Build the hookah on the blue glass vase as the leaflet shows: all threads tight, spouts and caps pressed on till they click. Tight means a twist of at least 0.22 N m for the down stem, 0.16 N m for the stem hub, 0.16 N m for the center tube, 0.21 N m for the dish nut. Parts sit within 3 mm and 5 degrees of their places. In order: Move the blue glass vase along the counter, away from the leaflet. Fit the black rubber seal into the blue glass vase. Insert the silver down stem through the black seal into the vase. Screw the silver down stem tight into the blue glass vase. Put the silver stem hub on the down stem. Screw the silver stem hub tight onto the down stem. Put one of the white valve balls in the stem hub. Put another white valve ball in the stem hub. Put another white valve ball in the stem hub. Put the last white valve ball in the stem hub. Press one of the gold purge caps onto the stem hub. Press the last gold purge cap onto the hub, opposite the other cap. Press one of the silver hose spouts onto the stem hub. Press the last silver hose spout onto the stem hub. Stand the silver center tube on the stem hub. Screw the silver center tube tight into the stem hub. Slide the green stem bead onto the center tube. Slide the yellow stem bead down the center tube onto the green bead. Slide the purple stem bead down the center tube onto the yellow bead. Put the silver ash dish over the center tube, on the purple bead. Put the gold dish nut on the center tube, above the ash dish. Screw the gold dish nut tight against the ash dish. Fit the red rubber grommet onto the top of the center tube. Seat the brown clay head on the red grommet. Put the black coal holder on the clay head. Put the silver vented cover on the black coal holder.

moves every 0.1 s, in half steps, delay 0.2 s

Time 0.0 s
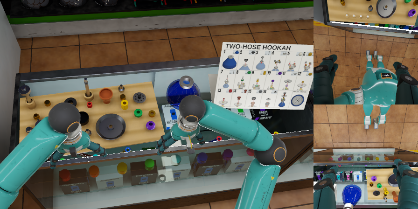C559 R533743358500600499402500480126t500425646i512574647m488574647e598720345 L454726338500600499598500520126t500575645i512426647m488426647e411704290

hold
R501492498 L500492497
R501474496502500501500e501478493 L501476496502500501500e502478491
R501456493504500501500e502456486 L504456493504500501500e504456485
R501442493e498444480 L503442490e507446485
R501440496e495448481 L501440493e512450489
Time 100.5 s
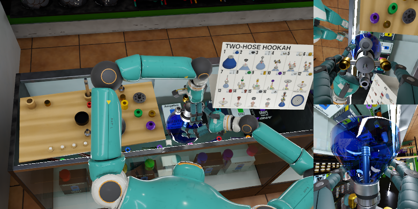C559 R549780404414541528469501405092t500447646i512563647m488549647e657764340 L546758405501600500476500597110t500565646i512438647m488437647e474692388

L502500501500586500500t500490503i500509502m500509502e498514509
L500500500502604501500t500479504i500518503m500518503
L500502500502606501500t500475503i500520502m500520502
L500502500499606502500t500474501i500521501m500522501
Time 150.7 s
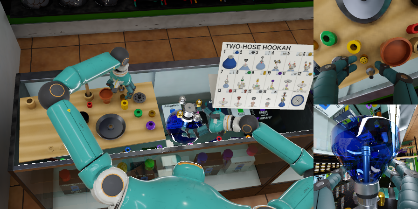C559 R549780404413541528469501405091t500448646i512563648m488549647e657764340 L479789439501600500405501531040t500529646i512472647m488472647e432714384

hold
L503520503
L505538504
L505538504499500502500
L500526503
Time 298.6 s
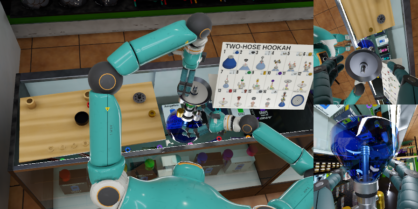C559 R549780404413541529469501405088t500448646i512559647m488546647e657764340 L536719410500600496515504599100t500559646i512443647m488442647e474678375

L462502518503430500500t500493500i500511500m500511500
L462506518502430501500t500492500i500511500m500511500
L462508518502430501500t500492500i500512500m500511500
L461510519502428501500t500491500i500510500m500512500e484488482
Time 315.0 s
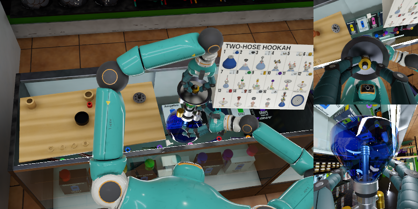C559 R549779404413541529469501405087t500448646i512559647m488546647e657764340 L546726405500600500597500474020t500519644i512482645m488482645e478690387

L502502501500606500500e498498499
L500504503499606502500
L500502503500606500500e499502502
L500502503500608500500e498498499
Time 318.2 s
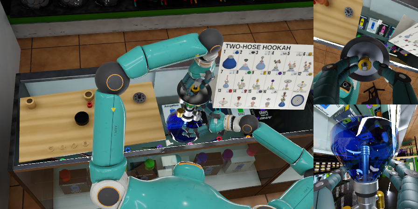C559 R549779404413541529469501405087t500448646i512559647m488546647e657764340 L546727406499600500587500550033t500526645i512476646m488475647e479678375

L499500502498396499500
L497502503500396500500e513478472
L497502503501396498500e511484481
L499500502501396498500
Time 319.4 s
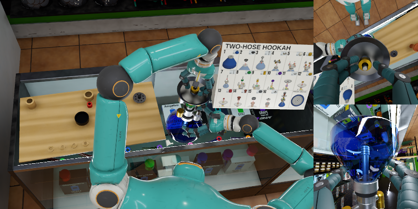C559 R549779404413541529469501405087t500448646i512559647m488546647e657764340 L546727406500600500404499527030t500524645i512477646m488477647e482671367

L500502503500478500500t500499500i500500501m500501500
Lt500494498i500504499m500505498
Lt500490496i500507498m500508497
L500500503500508500500i500506498m500507498
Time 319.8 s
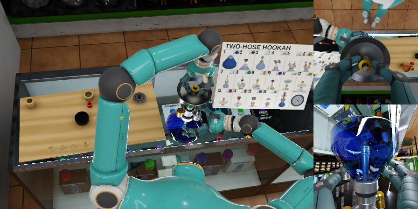C559 R549779404413541529469501405087t500448646i512559647m488546647e657764340 L546728405500600500401500489023t500521646i512480647m488480647e483670365

L500500503500544500500t500490497i500506498m500507498
L499500504500582500500
L499500504500600500500
L502500504499604502500
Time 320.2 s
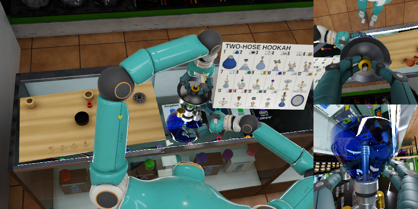C559 R549779404413541529469501405087t500448646i512559647m488546647e657764340 L546728405500600500401500512020t500519645i512482646m488482646e483670366

L502502504499604502500
L502502504499604502500
L500502503500604500500
L502502504500606500500e492518519
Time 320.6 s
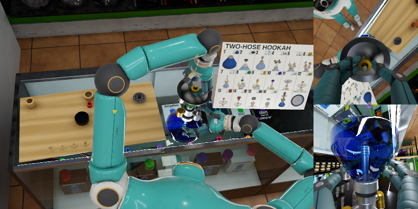C559 R549779404413541529469501405087t500448646i512559647m488546647e657764340 L546728406500600500437500578020t500519645i512482646m488482646e480675372

L503502503499606502500
L503502503500604503500
L502502501500604500500
L502502501500604500500
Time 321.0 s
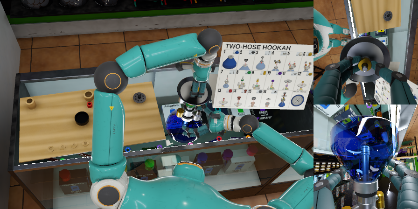C559 R549779404413541529469501405087t500448646i512559647m488546647e657764340 L546728406500600500511500599020t500519645i512482646m488482646e478679377

L502502501499604502500
L502502501499604502500e501516514
L502502501500604500500
L502502501500604500500
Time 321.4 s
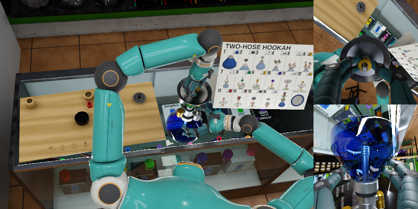C559 R549779404413541529469501405087t500448646i512559647m488546647e657764340 L546728406500600500578500563020t500518645i512481646m488482646e478685382

L502502501500606500500
L500502500500606500500
L500502500500604500500
L500502500500604503500e504516511
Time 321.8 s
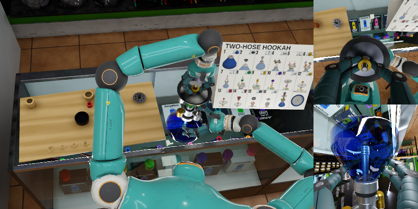C559 R549779404413541529469501405087t500448646i512559647m488546647e657764340 L547728406500600500599500489019t500518645i512481646m488481646e478689386

L500502500500604503500e503504503
L499502502500604500500e500500500
L499502502498604499500e496498499
L499502502500606500500e497500500
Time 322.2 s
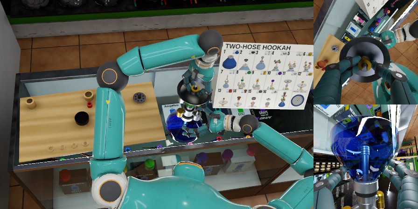C559 R549779404413541529469501405087t500448646i512559647m488546647e657764340 L546728405499600501563501422019t500518645i512481646m488481646e478692388

L500502503499606502500e502506504
L500502503499604502500e500500500
L500502503500604500500e499502502
L500502503500604500500t500494498i500504499m500505499e498498499
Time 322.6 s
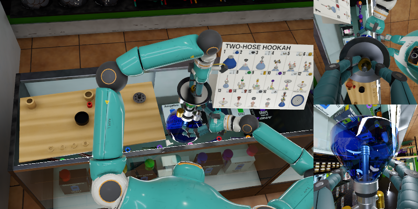C559 R549779404413541529469501405087t500448646i512559647m488546647e657764340 L546728405500600500490500401019t500518645i512482646m488481646e478692388

L500502503500606500500t500498500i500501500m500502500
L500502503500598500500t500501500i500499500m500499500
L500502503500560500500t500502500i500498500m500498500
L500502503500522500500t500503500i500496500m500496500
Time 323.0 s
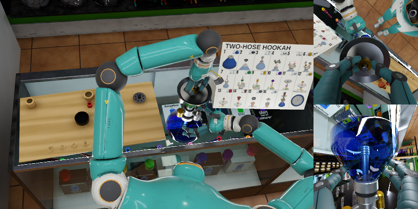C559 R549779404413541529469501405087t500448646i512559647m488546647e657764340 L546728405500600500423500436021t500519646i512481646m488481647e477693388

Lt500504500i500495500m500496500
L500500503500492500500i500497500
L500500503500456500500t500503500e500486490
L502502501500418500500i500499500m500499500
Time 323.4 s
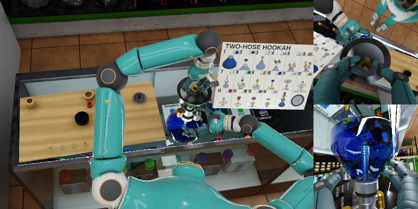C559 R549779404413541529469501405087t500448646i512559647m488546647e657764340 L546728405500600500413500451029t500523646i512477646m488477647e477695390

L500500500500400500500
L500504503498396499500e499478486
L500500503498396499500
L500500503500396500500i500499500
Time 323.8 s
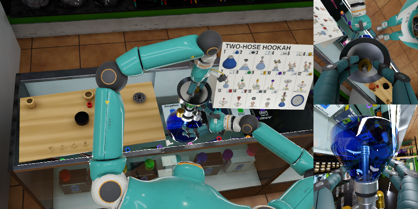C559 R549779404413541529469501405087t500448646i512559647m488546647e657764340 L546728405500600500456500410032t500525646i512476646m488476647e477691388

L500498503501396498500
L502500504501396498500e501476480
L500502503500396500500
L500500503500396500500
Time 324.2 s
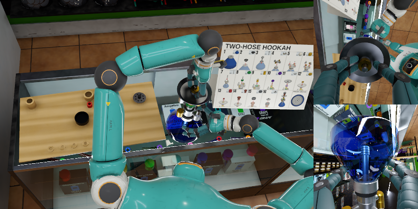C559 R549779404413541529469501405087t500448646i512559647m488546647e657764340 L546728405500600500532500405032t500525646i512475646m488476647e477687384

L502502504500396497500e504480483
L502500504500394497500
L499500504500394500500
L499502504500396500500e508478478
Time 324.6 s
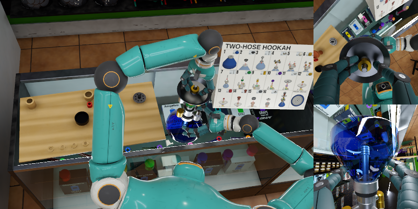C559 R549779404413541529469501405087t500448646i512559647m488546647e657764340 L547728406500600500590500456032t500525646i512475646m488476647e478682380

L500502503501396498500
L499500502500396500500
L497500503500396500500e510478475
L498500506501396498500
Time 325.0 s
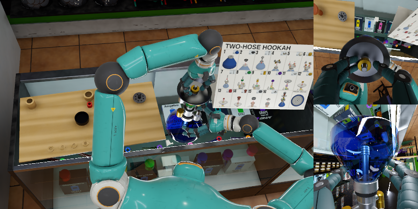C559 R549779404413541529469501405087t500448646i512559647m488546647e657764340 L547728406500600501595500532032t500525646i512475646m488476647e479678375

L497500503501396498500
L499500502498396499500
L499502502498396499500
L497502503500396500500e505492488
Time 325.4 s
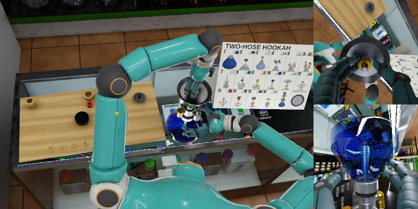C559 R549779404413541529469501405087t500448646i512559647m488546647e657764340 L546728406500600501544500590032t500525646i512475646m488476647e481673370

L497500503500396500500e498498496
L499500502501396498500e495502503
L499502502501396498500e499502504
L499504502498396499500
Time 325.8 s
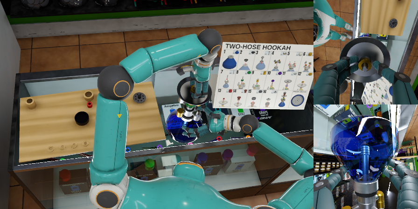C559 R549779404413541529469501405087t500448646i512559647m488546647e657764340 L546728406500600500468500595032t500525646i512475646m488476647e482671368

L499502502498396499500e504498498
L500498500501396498500t500495500i500503500m500504500e497498497
L499502502500396500500t500494500i500504500m500505500
L499500502500402500500i500504500m500505500
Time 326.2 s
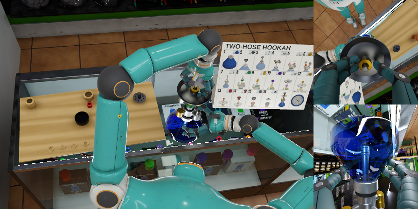C559 R549779404413541529469501405087t500448646i512559647m488546647e657764340 L546728406500600500411500545032t500525646i512475646m488476647e482671367

L502502501498438499500t500496500i500504500m500505500
Lt500499500i500504501
Lt500496499i500501500m500502500
Lt500492497i500503499m500504498
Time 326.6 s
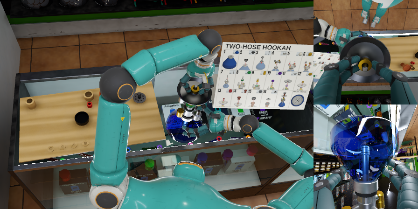C559 R549779404413541529469501405087t500448646i512559647m488546647e657764340 L546728405500600500401500490023t500521646i512480646m488481647e484669364

Lt500488495i500506497m500507497
Lt500490496i500505498m500506498
L500500503500522500500t500490497i500506498m500506498
L500500503500564500500t500489496i500507498m500507498
L500500503500594500500t500488496
L500500503500604500500t500491497i500506498m500506498
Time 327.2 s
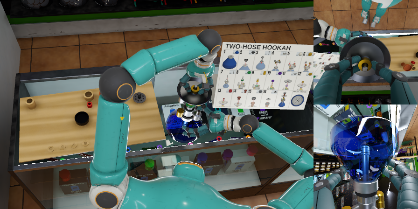C559 R549779404413541529469501405087t500448646i512559647m488546647e657764340 L546728406500600500400500496021t500519645i512480646m488482646e484670365

L500500503500604500500t500492498i500505499m500505499
L500500503499604502500m500504499
L502500501500604503500
L502502501500604500500t500493498e496516520
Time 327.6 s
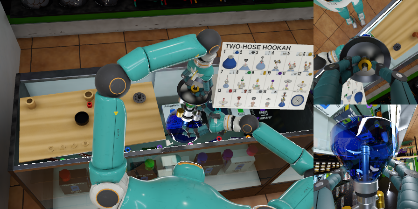C559 R549779404413541528469501405087t500448646i512559647m488546647e657764340 L546728406500600500424500565020t500519645i512480646m488482646e480674371

L502502501500604500500t500494498i500505499
L500502503499604502500t500496498i500503499m500502499
L500502503499604502500t500495498
L500502503500604500500
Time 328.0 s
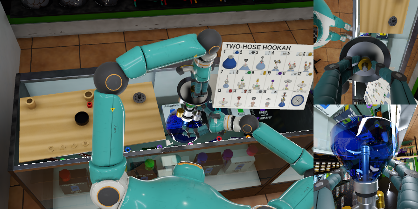C559 R549779404413541529469501405087t500448646i512559647m488546647e657764340 L546728406500600500491500600021t500519646i512480646m488482647e478678376

L502502501500604500500i500505498m500503499
L502502501502604501500t500493498i500506498m500505499e498516514
L502502501502604501500
L500500503499606502500
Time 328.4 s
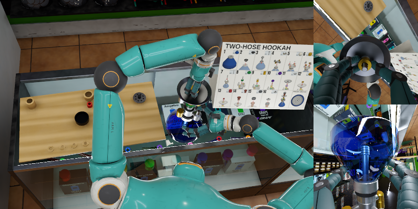C559 R549779404413541529469501405087t500448646i512559647m488546647e657764340 L546728406500600500564500577021t500519645i512479646m488482646e478683381

L500502503499606502500
L500502503500604500500
L499502502500604500500t500494498e500516513
L500502503500604500500
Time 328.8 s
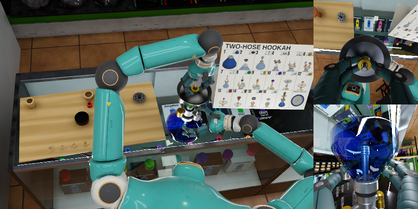C559 R549779404413541529469501405087t500448646i512558647m488546647e657764340 L547728406500600500600500509020t500518645i512479646m488482647e478688385

L502502501500604500500t500493498i500507498m500505498
L500502503499604502500e502514510
L500502503499606502500e502502501
L502502501500606500500e498498499
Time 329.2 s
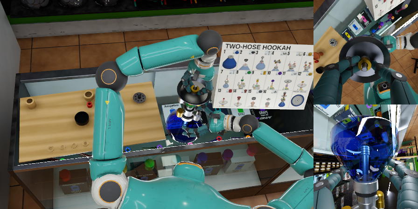C559 R549779404413541529469501405087t500448646i512558647m488546647e657764340 L546728405500600500577500436020t500518646i512479646m488482647e477692388

L502502501500604500500e498498499
L500502503500604500500
L500502503500606500500e500500500
L502502501500606500500
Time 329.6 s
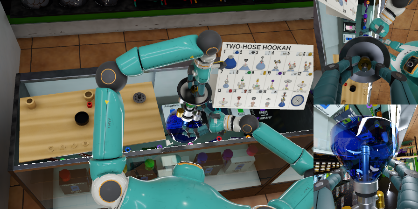C559 R549779404413541529469501405087t500448646i512558647m488546647e657764340 L546728405500600500510500400020t500519646i512480646m488482646e477692388

L502502501500604500500t500496499i500503500m500502500e503508505
L500502503499604502500t500499500i500499500m500501500
L502502501500582500500t500501500i500498500m500498500
L502502501500540500500t500503500i500497500m500497500
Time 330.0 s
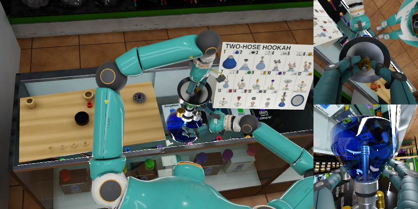C559 R549779404413541529469501405087t500448646i512558647m488546647e657764340 L546728405500600500436500423020t500519646i512480646m488482646e477694389

Lt500504500i500495500m500496500
Lt500506499m500496499
L500502503500476500500i500498500m500496499
L500502503500434500500t500502499m500498500
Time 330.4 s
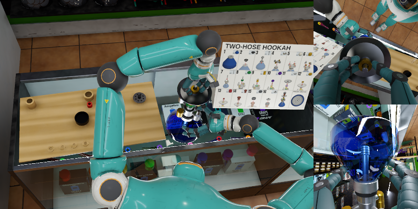C559 R549779404413541529469501405087t500448646i512558647m488546647e657764340 L546728405500600500413500451027t500522646i512477646m488479647e478696391

L500500503500402500500e496478486
L502500501498392499500
L502502501498392499500
L500500503500392500500e498478483
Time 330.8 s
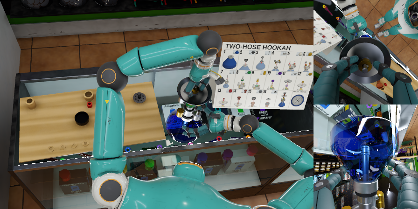C559 R549779404413541528469501405087t500448646i512558647m488546647e657764340 L546728405500600501441500420033t500526645i512475646m488475646e478693389

L500500503500392500500
L500500503501392498500
L501502506501390498500e500476482
L502500504501392498500
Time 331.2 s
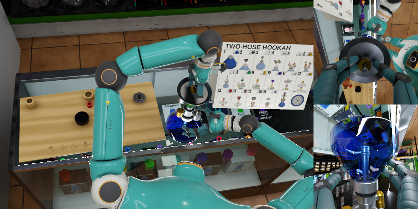C559 R549779404413541529469501405086t500449646i512558647m488546647e657764340 L546728405500600500517500402033t500526645i512475646m488476647e477689386

L500500503498392499500
L499500504498392499500e505478481
L499500504500392500500
L500500503501392498500
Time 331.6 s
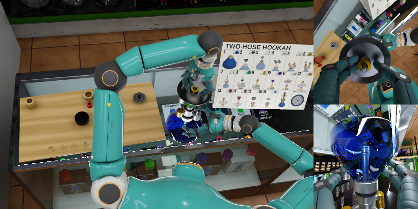C559 R549779404413541529469501405087t500448646i512558647m488546647e657764340 L546728405500600500584500445033t500526645i512475646m488476647e477684382

L500502503501392498500e505478478
L499502504500392500500
L499500504500392500500
L499502504498392499500e508478475
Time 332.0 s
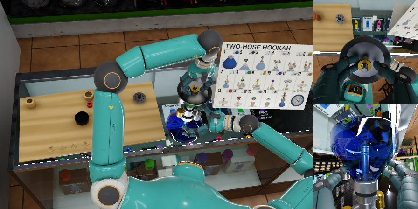C559 R549779404413541529469501405087t500449646i512558647m488546647e657764340 L546728406500600501597500523033t500526645i512475646m488476647e478679377

L497500503501392498500t500496500i500504500m500505500
L497500503501392498500
L499498502500416500500t500496500i500504500m500505500
L499502502500458500500t500496500i500504500m500505500
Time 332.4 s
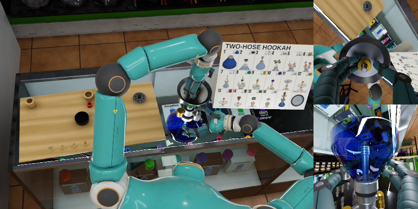C559 R549779404413541529469501405087t500448646i512558647m488546647e658764340 L546729406500600500550500587032t500525645i512476646m488476647e480675372

L500502503500490500500t500496500i500504500m500505500
Lt500496500i500499500
Lt500496499i500503499m500504499
L500502503500522500500t500489496i500509497m500509496
